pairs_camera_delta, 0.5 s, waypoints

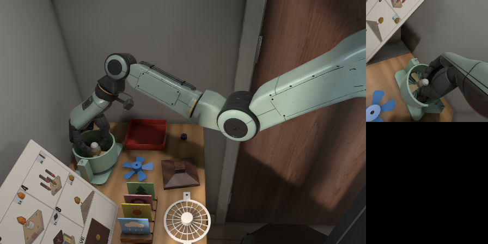R -272 67 828, 0 76 65, -93 25 -28, 23, tips 19 35 149, 30 77 150, 8 77 150, -13 49 80. Base. Camera 1426, 0 -76 -65

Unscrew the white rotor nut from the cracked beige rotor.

position x=+1 y=+2 z=+1 grip=-6 thumb thumb_x=+0 thumb_y=+4 thumb_z=+0 index index_x=+0 index_y=-3 index_z=+0 middle middle_x=+0 middle_y=-5 middle_z=+0 ring ring_x=+0 ring_y=+0 ring_z=+0 | base forward=+0 left=+0 turn_left=+0.0
